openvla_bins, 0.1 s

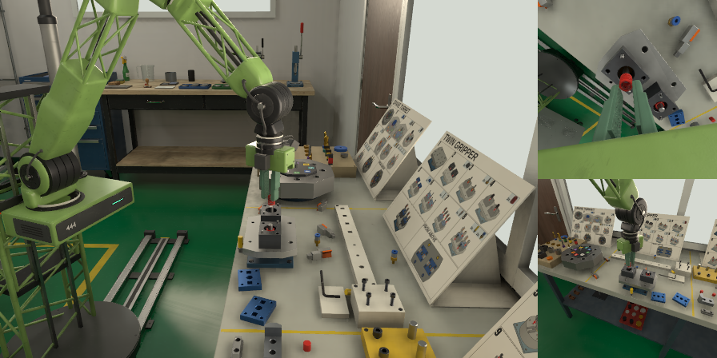R 3 52 1021, 0 94 35, 85 18 -49, 17. Camera 535, 0 -94 -35

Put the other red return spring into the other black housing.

128 129 128 128 127 130 23
